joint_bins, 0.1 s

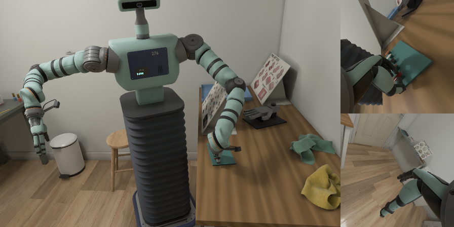R joints -46 70 36 126 84 -59 30, 285 -479 222, 0 0 -100, 100 0 0, 81, tips 13 -10 103, 18 89 104, 3 90 105. L joints 52 34 -73 70 -139 125 -13, 368 208 17, -4 1 -100, 96 -27 -4, 6, tips 14 -25 89, 15 -51 90, 5 -37 61. Torso joints 328. Base. Camera 1165 -184 676, -88 21 -42, 27 96 -8

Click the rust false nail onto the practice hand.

128 128 128 128 128 128 128 255 128 128 128 128 128 128 128 128 128 128 128 128 128 128 128 128 7 126 139 133 125 115 134 128 128 130 128 128 128 128
